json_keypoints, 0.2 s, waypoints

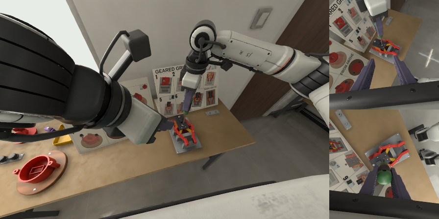R 456 -169 221, 0 0 -100, -83 56 0, 33. L 331 -36 316, 37 -46 -81, -77 -64 0, 52. Base. Head -10 49. Camera 147 -13 568, 65 -12 -75, -17 -98 0
{"right": {"points": [455.3, -168.7, 341.2, 477.3, -183.3, 221.3, 433.7, -154.0, 221.2]}, "left": {"points": [285.7, 18.6, 413.0, 302.9, -59.1, 316.2, 358.3, -13.0, 315.9]}, "base": [0.0, 0.0, 0.000], "head": [-0.175, 0.849]}

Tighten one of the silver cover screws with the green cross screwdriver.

{"right": {"points": [455.3, -168.0, 337.4, 455.5, -178.1, 217.4, 455.0, -157.9, 217.4]}, "left": {"points": [286.7, 17.9, 413.0, 304.1, -60.0, 316.4, 358.9, -13.2, 315.4]}, "head": [-0.165, 0.848]}
